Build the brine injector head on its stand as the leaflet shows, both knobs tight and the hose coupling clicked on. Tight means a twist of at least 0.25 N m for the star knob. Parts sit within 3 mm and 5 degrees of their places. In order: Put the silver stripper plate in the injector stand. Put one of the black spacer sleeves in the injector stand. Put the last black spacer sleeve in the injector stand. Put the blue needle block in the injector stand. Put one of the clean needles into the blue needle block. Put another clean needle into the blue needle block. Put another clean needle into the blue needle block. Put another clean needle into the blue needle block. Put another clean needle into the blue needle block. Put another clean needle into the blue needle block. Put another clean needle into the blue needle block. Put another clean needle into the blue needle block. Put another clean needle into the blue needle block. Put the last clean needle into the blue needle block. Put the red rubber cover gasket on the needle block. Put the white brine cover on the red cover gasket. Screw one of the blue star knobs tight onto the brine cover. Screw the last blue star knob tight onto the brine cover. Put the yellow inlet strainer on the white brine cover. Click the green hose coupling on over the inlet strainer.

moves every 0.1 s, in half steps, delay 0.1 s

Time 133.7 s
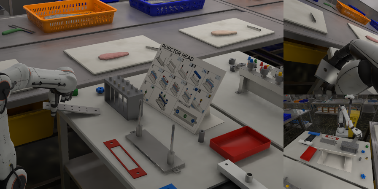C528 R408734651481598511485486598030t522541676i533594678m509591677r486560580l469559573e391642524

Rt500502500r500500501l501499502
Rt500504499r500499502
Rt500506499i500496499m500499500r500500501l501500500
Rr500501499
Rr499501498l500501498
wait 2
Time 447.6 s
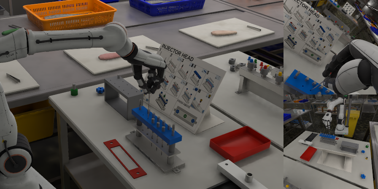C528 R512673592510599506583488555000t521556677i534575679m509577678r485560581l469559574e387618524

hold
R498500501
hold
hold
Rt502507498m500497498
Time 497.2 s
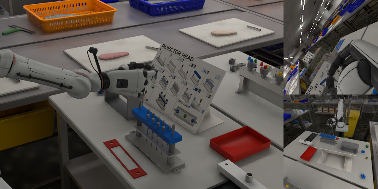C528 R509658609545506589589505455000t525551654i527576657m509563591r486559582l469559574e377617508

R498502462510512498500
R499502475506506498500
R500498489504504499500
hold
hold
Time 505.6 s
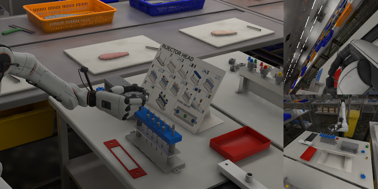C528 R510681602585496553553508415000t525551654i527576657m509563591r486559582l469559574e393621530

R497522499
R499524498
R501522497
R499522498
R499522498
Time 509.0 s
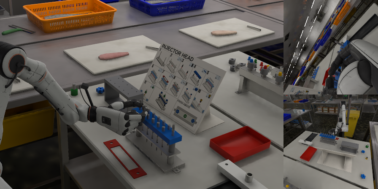C528 R510698602585496553553508415001t525549654i527578657m509563591r486559582l469559574e400626540

Rt500499500m500499508r500500505
Rt500501500m500499510r500499505l501498508
Rm500500508l501498507
Rm500499505r500500503
Rm500500503r500500503l500500503
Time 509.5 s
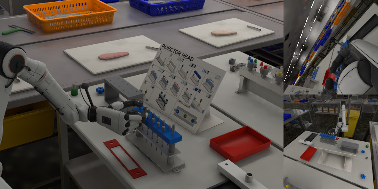C528 R511698602585496553553508415005t525547654i526585657m509562602r486558587l470556581e400626540

Rm500500502r500500503
Rr500500503l501500502
Rr500500503
R497492497
R493482492r500499502
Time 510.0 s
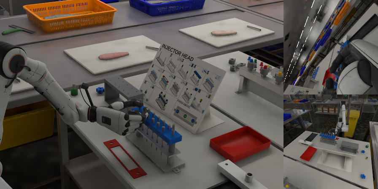C528 R511698602585496553553508415004t525548654i526585657m509562605r486558592l470556585e400626540

R485466489
R477448483
R478450481496498501500
R487470482491492504500
R495488482484488508500
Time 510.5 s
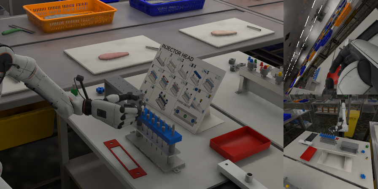C528 R506688599584498554554507416004t525548654i526585657m509562605r486557594l470556585e393622532

R500500483480486510500
R501506485478484509500
R497508486478484509500
R494508485478486509500
R492510484478486509500
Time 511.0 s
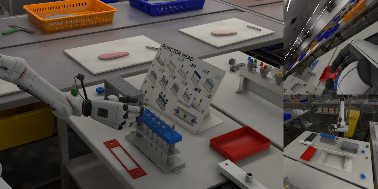C528 R505690596575516564565496424004t525548654i526586657m509562605r486557594l470556585e387619520

R492510484478484509500
R492508484479484506500
R490510485476484505500
R491510486476484505500
R491508486479484506500
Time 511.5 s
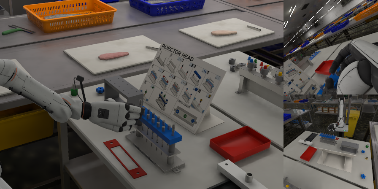C528 R502694592564534569576484437004t525548654i526586657m509562605r486557594l470556585e380617510

R491506486478484504500
R492508486476484505500
R492508486476484505500
R491506486477484502500
R491508486477484502500
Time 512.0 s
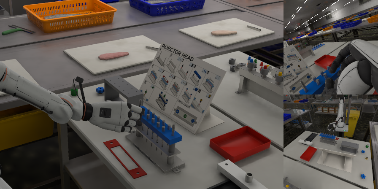C528 R499698589551552568585476454004t525548654i526586657m509562605r486557594l470556585e372618504

R494508485477484502500
R494506485478484504500
R494506485476484505500
R495508487475484503500
R497508486477484502500
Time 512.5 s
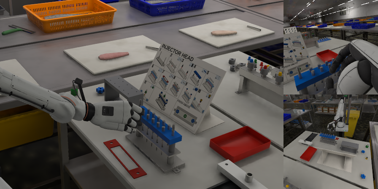C528 R496701584540568562592470474004t525548654i526586657m509562605r486557594l470556585e367618501

R497508486477484502500
R497508486476486505500
R498508488476486505500
R499508492478484504500
R498512490478484504500
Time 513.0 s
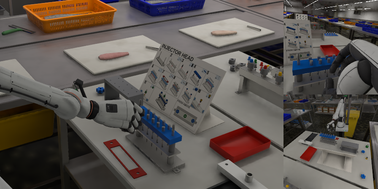C528 R495705580529581550595469495004t525548654i526586657m509562605r486557594l470556585e364619501

R496510491478484504500t499499500i499501499
R497510493479484506500
R497510493477484507500t500495500i499505500
R497512493477484507500t500494500i499505500
R495510493479484506500i499505500
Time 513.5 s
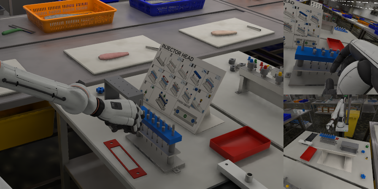C528 R493709577518592535596475516009t524545654i525589657m509562605r486557594l470556585e366618503

R495510493479482506500t499492501i499507500
R493510494479482506500t500497500i500503500
R493510494479484506500t499493500i499507500
R493510494478484509500t500498500i500502500
R498510494478484509500t499493502i499507502
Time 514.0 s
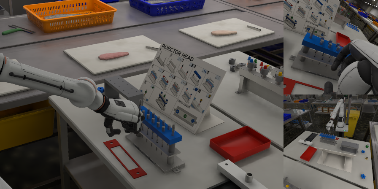C528 R491712574508598517593486535022t524536655i524597657m509562605r486557594l470556585e370618505

R498510494479482508500t500498500i500502500
R495510493479482508500t498493507i498507507
R497522493483486506500t500498500i500501500
R499540498491492504500t497494509i498506509
R500546500t498494513i499504513
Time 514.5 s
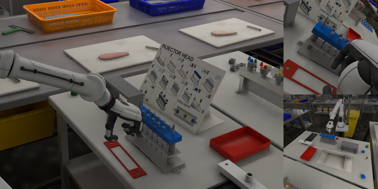C528 R490717572500600500587500550031t523530659i523603660m509562605r486557594l470556585e377617508

R501538502t499490516i499504513
R501524502t500491510i500501506
Ri500503502
Rt501501500
Rt500502499
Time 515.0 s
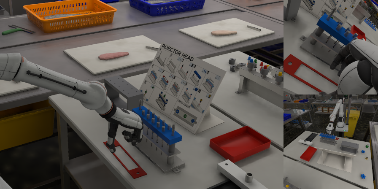C528 R491725572500600499586501550047t521518676i521610675m509562605r486557594l470556585e381617510

Rt500502499
R500500500t500502499
R500504500t501504501i501496499m500500499r500500499l500500499
R500508500t501501499i500497494m499500500r500499500l500499500
R500514500t500503496i500498498r500500501
